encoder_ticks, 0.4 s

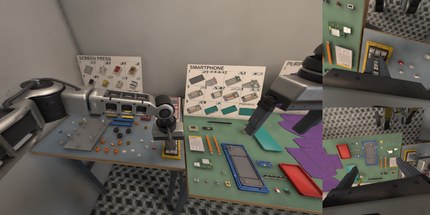R joints 104 73 -70 129 -64 113 -118, 289 -277 250, 0 0 -100, 0 100 0, 110. L joints 90 11 -102 96 91 -68 76, 388 -54 37, -2 -17 -98, 14 98 -18, 12. Torso joints 404. Base. Camera 127 -3 441, 80 -3 -60, -3 -100 0
3232,2877,1253,3517,1319,3328,708,110,3070,2176,887,3135,3085,1272,2911,12,404,0,0,2048

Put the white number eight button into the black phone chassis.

3232,2877,1253,3517,1319,3328,708,110,3071,2177,888,3134,3086,1270,2907,8,404,0,0,2048
